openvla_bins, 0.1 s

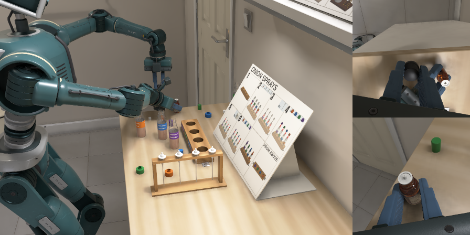R 1 -45 1695, 61 24 76, 70 28 -65, 23. L -72 -137 1700, 3 90 44, 99 3 -13, 21. Base. Camera 1575, -4 -90 -44

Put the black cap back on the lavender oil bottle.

128 128 128 128 128 128 1 142 131 119 126 103 116 1 128 128 128
